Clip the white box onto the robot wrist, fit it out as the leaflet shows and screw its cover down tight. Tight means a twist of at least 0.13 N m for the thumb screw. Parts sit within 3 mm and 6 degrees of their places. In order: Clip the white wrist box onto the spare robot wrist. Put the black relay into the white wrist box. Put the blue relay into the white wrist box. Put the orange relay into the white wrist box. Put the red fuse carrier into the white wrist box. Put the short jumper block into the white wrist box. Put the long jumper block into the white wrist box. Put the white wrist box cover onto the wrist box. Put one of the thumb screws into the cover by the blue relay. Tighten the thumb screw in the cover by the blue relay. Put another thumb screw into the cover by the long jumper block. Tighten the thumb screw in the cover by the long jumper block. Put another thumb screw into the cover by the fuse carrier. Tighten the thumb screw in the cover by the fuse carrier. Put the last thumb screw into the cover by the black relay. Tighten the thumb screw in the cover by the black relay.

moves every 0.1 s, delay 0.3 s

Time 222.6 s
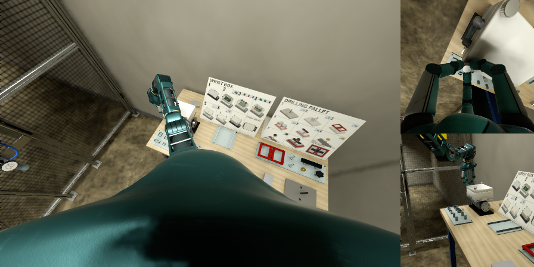C563 R441668377501600499588499453014t500484652i512507652m487508651e479614308

hold
Ri486492492m513493493
R499500500500499500500t500505498i493496496m506496497
Rt500499500i499500500m500500501
R500500500500499500500i501500500m499500500
R500500499500495500500t500498500i501501500m499501500
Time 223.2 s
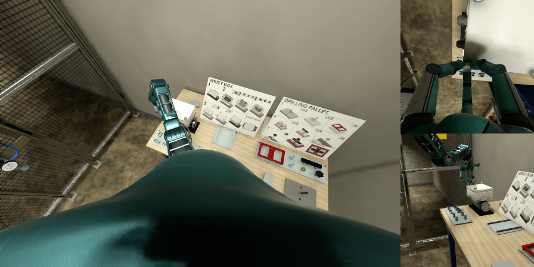C563 R441668377500600500570500429014t500484652i513507652m487508651e478619303

R500501500500475500500t500498499i501501499m498501499
R500501500500454500500t500497500i502501500m497502500
R500500501500443500500t500497500i502501500
R500499501500442501500t500498500i502501500m498501500
R500498500504442501500t500499500i503502500
